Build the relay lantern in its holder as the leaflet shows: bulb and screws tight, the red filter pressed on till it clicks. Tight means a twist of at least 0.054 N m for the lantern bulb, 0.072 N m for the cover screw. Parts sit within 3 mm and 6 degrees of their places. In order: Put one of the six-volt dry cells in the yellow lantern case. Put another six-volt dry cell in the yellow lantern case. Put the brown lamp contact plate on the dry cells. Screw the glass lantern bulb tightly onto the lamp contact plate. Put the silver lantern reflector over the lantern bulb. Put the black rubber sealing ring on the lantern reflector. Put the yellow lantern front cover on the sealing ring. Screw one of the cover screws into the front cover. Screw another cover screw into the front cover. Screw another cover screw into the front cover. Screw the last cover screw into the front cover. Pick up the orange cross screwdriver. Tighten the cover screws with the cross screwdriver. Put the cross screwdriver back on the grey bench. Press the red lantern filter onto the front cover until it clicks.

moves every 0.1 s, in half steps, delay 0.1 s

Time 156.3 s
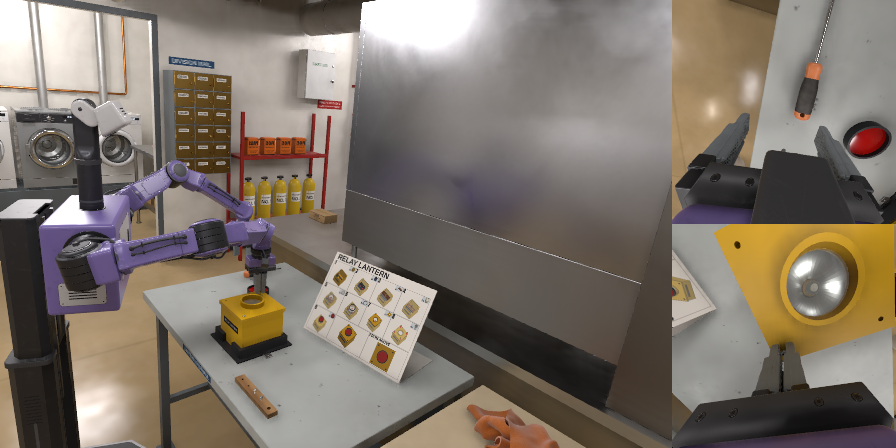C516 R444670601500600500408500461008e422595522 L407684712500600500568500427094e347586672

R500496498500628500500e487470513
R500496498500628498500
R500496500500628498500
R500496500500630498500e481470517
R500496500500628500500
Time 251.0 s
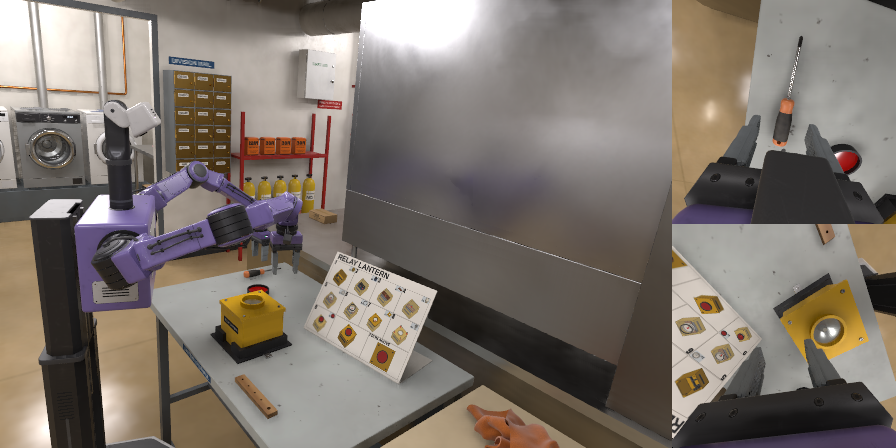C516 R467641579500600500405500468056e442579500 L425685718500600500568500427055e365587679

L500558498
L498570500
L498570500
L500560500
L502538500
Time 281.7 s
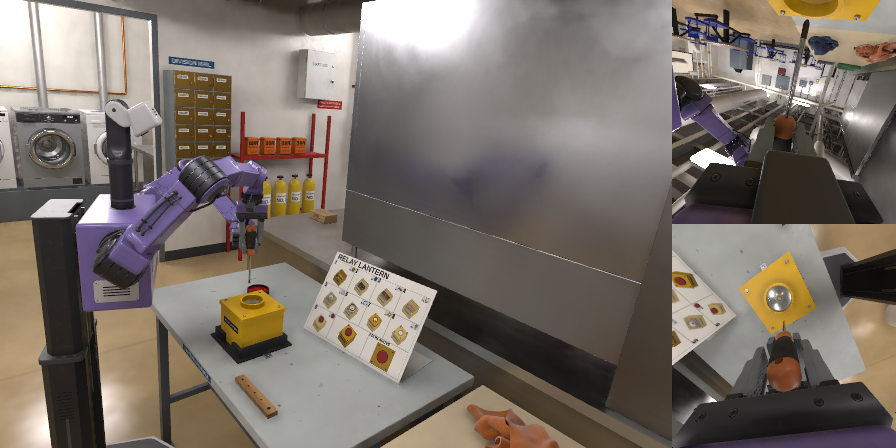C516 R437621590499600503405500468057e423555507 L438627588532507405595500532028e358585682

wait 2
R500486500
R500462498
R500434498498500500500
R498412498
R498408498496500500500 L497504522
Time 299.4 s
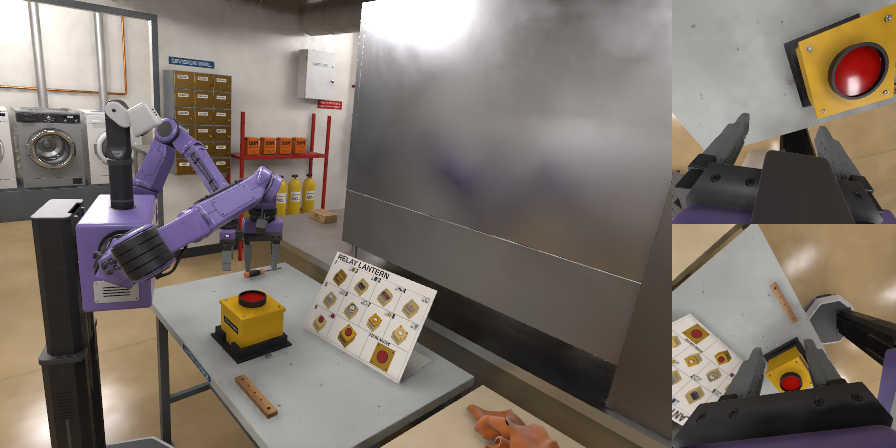C516 R458612513500600500405500468056e413579445 L416647602500600500516500401094e358543639

done
